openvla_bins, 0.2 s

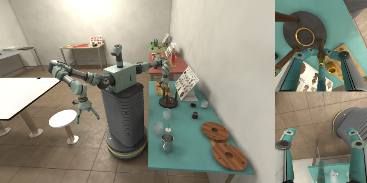R -371 189 989, 4 86 50, 68 -39 62, 142, tips 0 -82 147, 71 41 147, -71 41 147. L 296 -23 1458, 4 86 51, -97 -10 24, 13, tips 0 14 146, 11 -9 145, -14 -6 145. Base. Camera 867, -4 -86 -50

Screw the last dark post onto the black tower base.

128 128 128 128 128 128 255 128 128 128 128 128 128 128 128 128 128 128 129 128 128 128 27 128 128 128 128 129 128 128 127 128 128 128 128
